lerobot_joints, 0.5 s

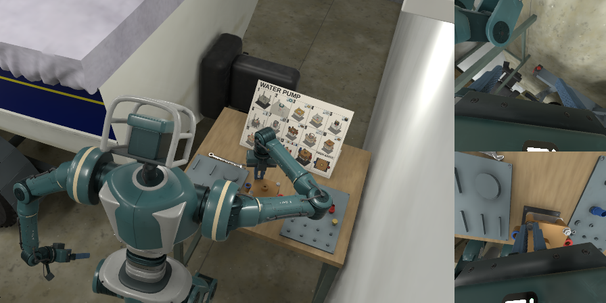R joints 67 59 -66 113 -99 98 34, 416 -266 930, 0 0 -100, 30 -95 0, 12. L joints 5 57 -119 63 -103 -66 -159, 82 390 557, 61 -46 -64, 18 87 -46, 110. Torso joints 382. Base. Camera -761 -391 2283, 67 15 -72, 27 -96 6
{"right_j1.pos": 67.4, "right_j2.pos": 59.1, "right_j3.pos": -66.1, "right_j4.pos": 113.4, "right_j5.pos": -98.9, "right_j6.pos": 98.3, "right_j7.pos": 33.9, "right_grip.pos": 11, "left_j1.pos": 5.2, "left_j2.pos": 57.0, "left_j3.pos": -119.4, "left_j4.pos": 63.0, "left_j5.pos": -103.5, "left_j6.pos": -66.1, "left_j7.pos": -159.0, "left_grip.pos": 100, "t1.pos": 382.4, "forward.pos": 0.0, "left.pos": 0.0, "turn_left.pos": 0.0}

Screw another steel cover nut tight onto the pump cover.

{"right_j1.pos": 65.6, "right_j2.pos": 58.3, "right_j3.pos": -64.3, "right_j4.pos": 113.4, "right_j5.pos": -100.0, "right_j6.pos": 99.2, "right_j7.pos": 102.7, "right_grip.pos": 7, "left_j1.pos": 5.3, "left_j2.pos": 57.1, "left_j3.pos": -119.4, "left_j4.pos": 63.1, "left_j5.pos": -103.5, "left_j6.pos": -66.1, "left_j7.pos": -159.0, "left_grip.pos": 100, "t1.pos": 382.0, "forward.pos": 0.0, "left.pos": 0.0, "turn_left.pos": 0.0}
